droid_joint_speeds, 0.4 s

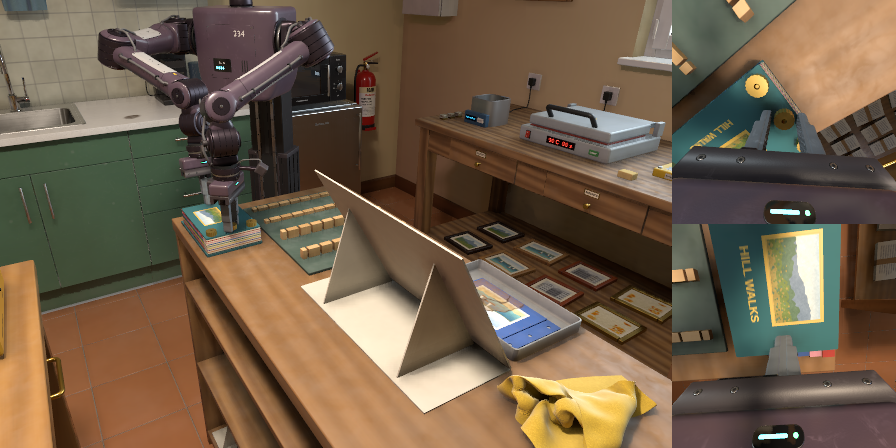R joints 90 2 -109 83 -63 -3 121, 467 84 68, 11 13 -99, 77 -64 0, 0. L joints 97 27 -124 71 -63 16 -125, 582 222 70, 0 0 -100, 99 17 0, 33. Torso joints 828. Base. Camera 1550 837 603, -85 -30 -43, -33 94 0

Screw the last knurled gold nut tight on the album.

[0.00, 0.00, 0.00, 0.00, 0.00, 0.00, 0.00, 1.00, -0.25, 0.09, 0.49, -0.12, -0.32, -0.28, 2.01, 0.70, 0.000, 0.000, 0.000, 0.000]
